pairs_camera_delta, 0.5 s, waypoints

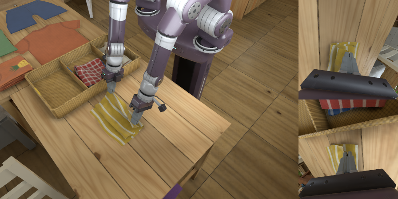R -189 -48 998, -21 75 63, 69 -35 63, 3. L -63 92 884, -36 80 48, -63 17 -76, 2. Base. Camera 831, -1 -61 -79

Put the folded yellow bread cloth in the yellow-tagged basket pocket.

R: position x=-42 y=-86 z=-170 rotation rx=-13.7 ry=-11.3 rz=+8.9 grip=+1 | L: position x=-17 y=-100 z=-153 rotation rx=-5.1 ry=-4.0 rz=+3.2 grip=-2 | base forward=+0 left=+0 turn_left=+0.0
